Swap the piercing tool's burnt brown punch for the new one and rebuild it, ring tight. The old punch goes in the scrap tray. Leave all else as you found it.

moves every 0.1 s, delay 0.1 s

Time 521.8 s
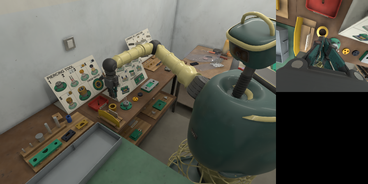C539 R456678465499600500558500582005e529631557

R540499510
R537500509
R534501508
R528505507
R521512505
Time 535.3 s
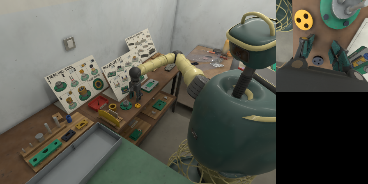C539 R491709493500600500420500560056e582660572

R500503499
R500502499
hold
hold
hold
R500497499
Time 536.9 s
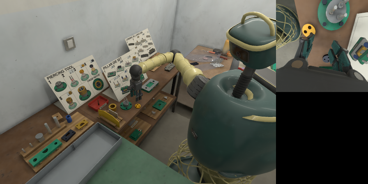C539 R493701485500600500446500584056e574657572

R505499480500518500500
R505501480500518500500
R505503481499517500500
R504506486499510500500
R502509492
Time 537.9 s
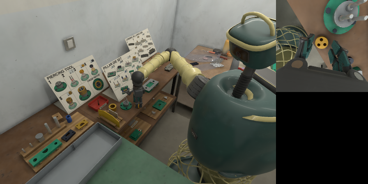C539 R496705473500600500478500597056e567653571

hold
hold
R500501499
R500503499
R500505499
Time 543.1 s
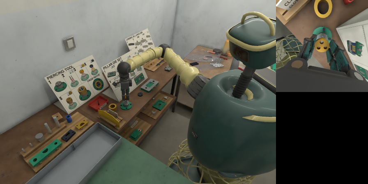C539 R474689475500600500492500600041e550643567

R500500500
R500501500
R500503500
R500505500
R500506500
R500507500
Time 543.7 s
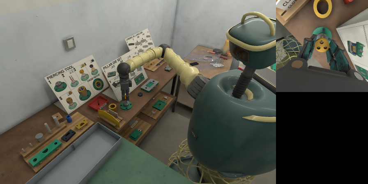C539 R474691475500600500492500600041e550644567

R501507500
R501507500
R500506499
R500506499
R500506499
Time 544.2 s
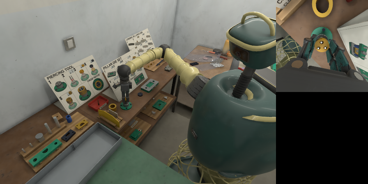C539 R474695475500600500492500600041e551644567

R501506500
R500504500
R500502500
hold
R500500499
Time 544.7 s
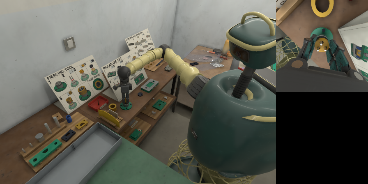C539 R474698475500600500492500600041e551645567

hold
hold
R500501499
hold
hold
R501500499
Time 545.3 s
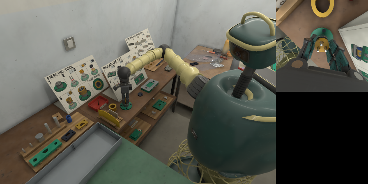C539 R474698475500600500492500600041e551644567

hold
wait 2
R500500500
R500501499
R500502499
R500503499
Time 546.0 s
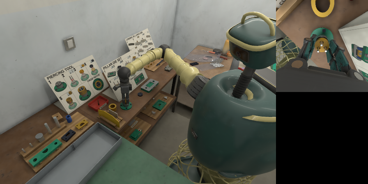C539 R474699475500600500492500600041e551645567

R500503500
R501503500
R501502499
R500502499
R500502500
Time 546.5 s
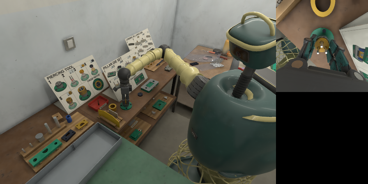C539 R474700475500600500492500600041e551645567

R500502500
R500502500500500500500
hold
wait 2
R500501500500500500514
hold
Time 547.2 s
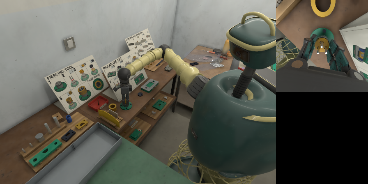C539 R474700475500600500492500600042e551645567

hold
hold
hold
R500496499
R500493499
R500490499
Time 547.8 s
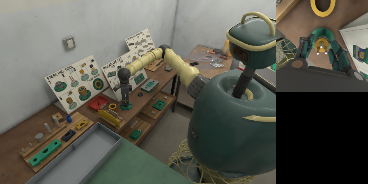C539 R474700475500600500492500600056e551645567

R501488500
R501485500
R501483500
R501481501
R504480503500499500500
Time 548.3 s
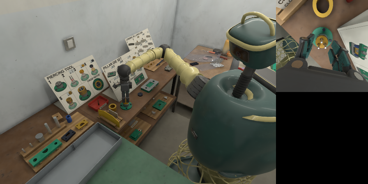C539 R474692475500600500492500600056e551644567

R509484510500495500500
R514489516500491500500
R516495519500488500500
R516499519500486500500
R517500519501485500500e525512505
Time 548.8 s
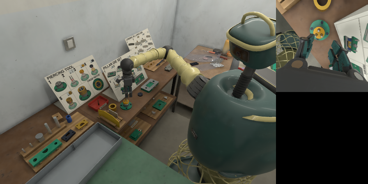C539 R479686482500600499480501598056e559649569

R517500520501485500500e528512505
R518500521501485499500e529515505
R517499521500485499500
R517500520500485499500
R517499519500485500500
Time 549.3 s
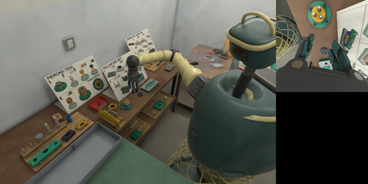C539 R488686493500600500453500588056e575657572

R517499520501486500500
R517500520501486500500
R517502520500485500500
R516504519500485500500e529509499
R512512514501487499500e526499501
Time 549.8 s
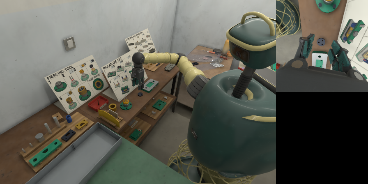C539 R498686504500600499430500572056e590666572

R508519508501489499500e520498500
R504523503500494500500
R502523501500498500500
R500521500
R500518499
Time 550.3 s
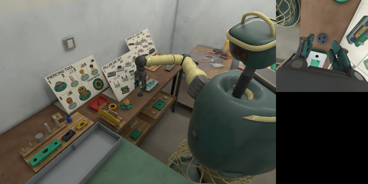C539 R502698509500600500420501560056e601667571

R500515499
R501512500
R500509500
R500507500
R500504499
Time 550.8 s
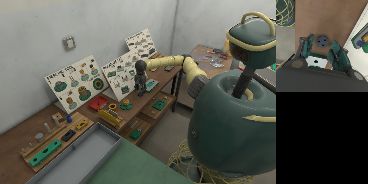C539 R502704509500600500420501560056e602667571

hold
hold
hold
R500501500
R500503500
R500506500
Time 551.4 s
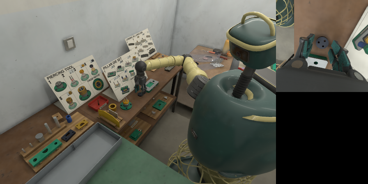C539 R501706509500600500420500560056e603668571

R500507500
R500507500
R500506500
R500505500
R501504499
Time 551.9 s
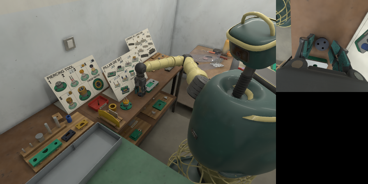C539 R501709509500600500420500560056e603668571

R501503499
hold
hold
R500499500500500500479
hold
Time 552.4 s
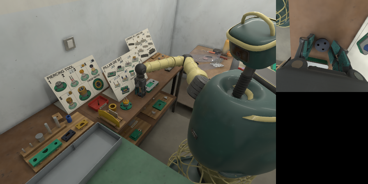C539 R501711509500600500420500560056e603668571

hold
hold
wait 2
R500497499500500500504
R500494499
R500492500
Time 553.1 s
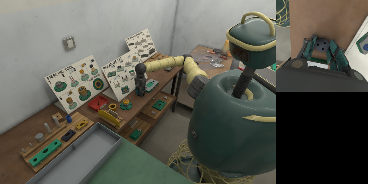C539 R501710509500600500420501560042e603668571

R500491500
R500489500
R500486499
R500484499
R500483499
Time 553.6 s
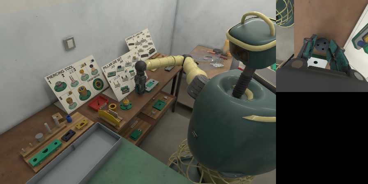C539 R501703509500600499420500560042e602668571

R500482500
R500480500
R501478499
R500477498
R497477496
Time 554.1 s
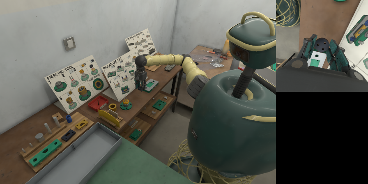C539 R502693509500600500420500560042e599667571

R494479493
R491486489
R488492484
R486496482
R485498481
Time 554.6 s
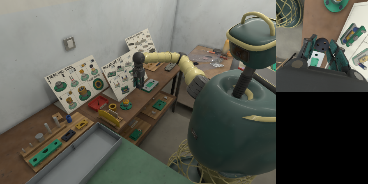C539 R496686502501600500420501560042e588662572

R485500481
R486500482
R486499482
R485498481
R485499481
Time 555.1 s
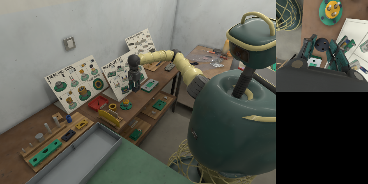C539 R488686493501600500420501560042e574655572

R486499481
R487499482
R486498482
R486499482
R487499483
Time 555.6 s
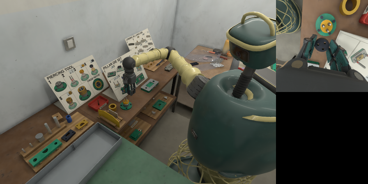C539 R481686484501600500420501560042e563650570

R489499485
R490500487
R491501488
R492502490
R495504493
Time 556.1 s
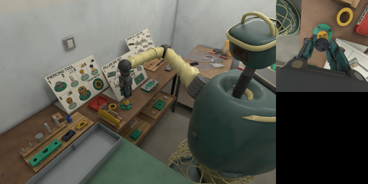C539 R475687476501600500420501560042e552644567

R497506496
R499506498
R500504498
R501502499
hold
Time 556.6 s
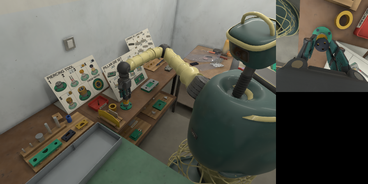C539 R474689475500600500420501560042e551644567

hold
hold
R500501499
R500502499
hold
hold
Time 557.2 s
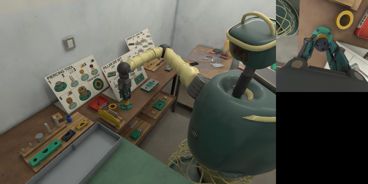C539 R474690475500600500420501560042e551644567

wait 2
R500500500
R500501500
R501501499
R501501499
R501501499
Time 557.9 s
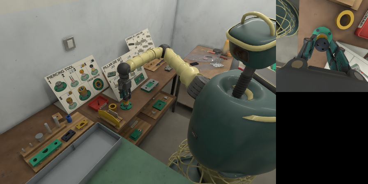C539 R474691475500600500420501560042e551644567

R500502499
R500502499
hold
hold
hold
R500501500
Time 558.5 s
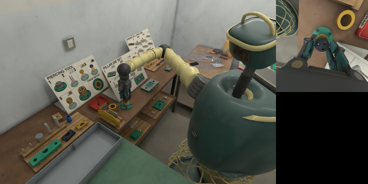C539 R474692475500600500420501560042e551644567

R500502500
R500503500
R500504499
R501505499
R501505499
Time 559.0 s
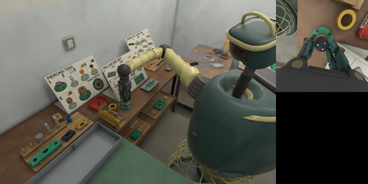C539 R474694475500600500420501560042e551644567

R501505500
R500505500
R500505499
R500505499
R500504500
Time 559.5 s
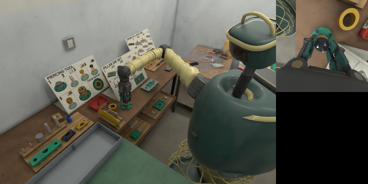C539 R474698475501600500420501560042e551645567

R500502500
R500502500
hold
hold
R500501500
R500501500500500500527
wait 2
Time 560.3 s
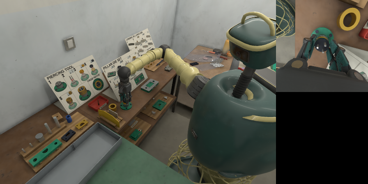C539 R474698475500600499420501560061e551645567

hold
R501498499
R501496499
R500493499
R500489499
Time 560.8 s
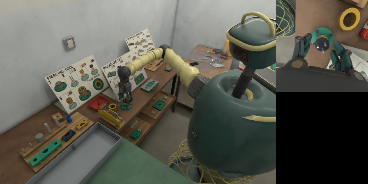C539 R474697475500600499420501560069e551645567

R500485499
R498481499
R495480497
R488484494
R482490492
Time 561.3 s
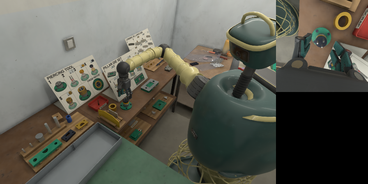C539 R471688474500600499420501560069e548642566

R477495491
R476498491
R477500491e478493490
R477500490e479494490
R476501490e479494490
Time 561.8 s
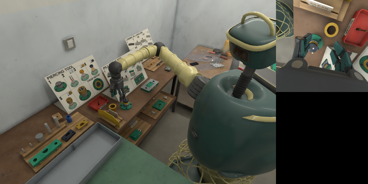C539 R459687469501600500420501560069e536637561

R477501491
R481509493
R487517495
R493521496
R497521498
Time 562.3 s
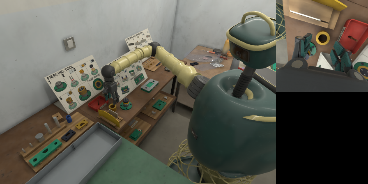C539 R450693466501600500420501560069e528636557

R500519499
R501516500
R501512500
R501507500
R501503500
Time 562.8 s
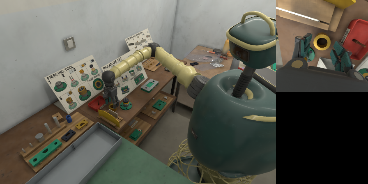C539 R450701466501600500420501560069e528637557

hold
hold
hold
R500502499
R500505499
R500507499
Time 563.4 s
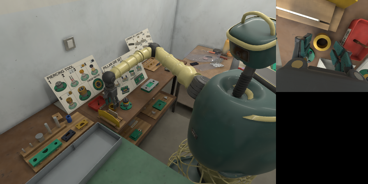C539 R450702466500600499420501560069e528637557

R500509500
R500509499
R500509499
R500509499
R501509499
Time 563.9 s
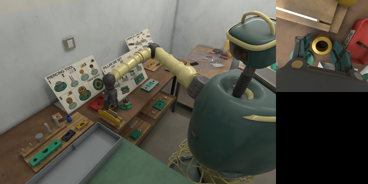C539 R449708466501600499420501560069e528638557

R501508499
R500506499
hold
hold
R500499500500500500460
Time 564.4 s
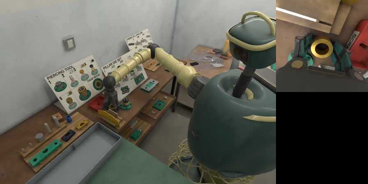C539 R449710466500600499420501560069e527639557

R500500500500500500460
R501500500500500500460
R501500499501500500460
R501500499501500500490
R500500499500500500490
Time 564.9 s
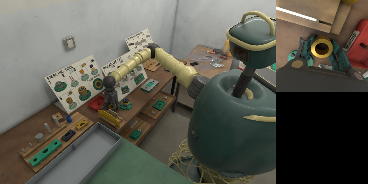C539 R450710466500600500420500560055e527638557

R500500500500500500490
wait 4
R500498499
R500496500
R500493499
R501491499500499500500
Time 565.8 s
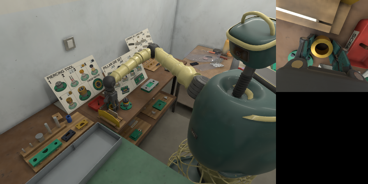C539 R449710466501600500420500560055e527638557

R501489499500495500500
R500487500500490500500
R500486499500486500500
R500486499500484500500
R500487499500483500500
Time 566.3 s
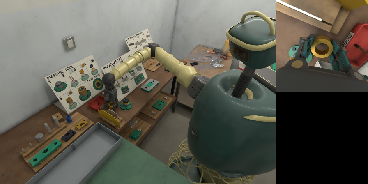C539 R449704466501600500411501546055e528637557

R501487500500482500500
R501487500500482500500
R500487499500483500500
R500487499500483500500
R500487499500482500500
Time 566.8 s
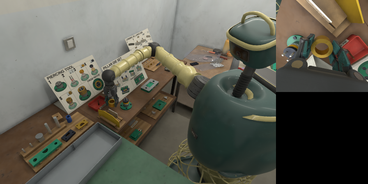C539 R449698466500600500402500518055e528636557

R500487499500482500500
R500487499500483500500
R500487499500483500500e500501500
R501487500500483500500
R502488500500483500500
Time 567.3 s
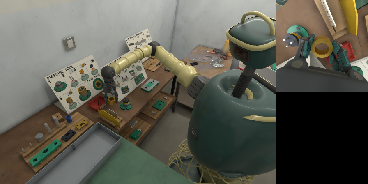C539 R449691466500600500401500484055e528635557

R502488500500482500500
R504489501501482500500
R507490502500483500500
R509493502500483500500
R510495503500483500500
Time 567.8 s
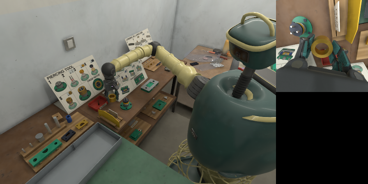C539 R451686467500600500412500453055e530635558

R511497503500482500500
R511498504500482500500
R512498504500483500500
R512498503500483500500
R511499503500482500500
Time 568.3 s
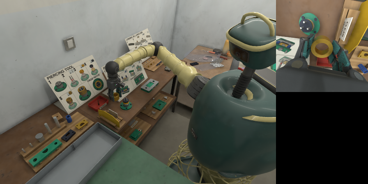C539 R458685469500600500434500425055e536637561

R511499503500482500500
R511499503500483500500
R512499504500483500500
R512499504500483499500
R511499503500482499500
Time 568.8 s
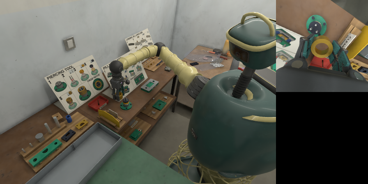C539 R464685471500600499463499407055e541639563

R511499503501482500500
R512499503501483500500
R512499503500483500500
R511499503500483500500
R511500503500482500500
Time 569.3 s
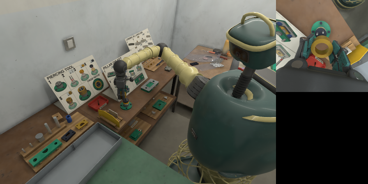C539 R470685473500600500495500400055e546641565

R510502503500482500500
R508505503500483500500
R507508502500483500500
R504509501500482500500
R502510500500483500500
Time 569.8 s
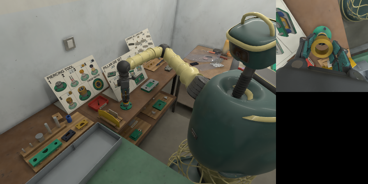C539 R474688475500600500528500404055e551644567

R501509499500485500500
R501507499500488500500
R500504500500491500500
R500502500500494500500
R500501499500497500500
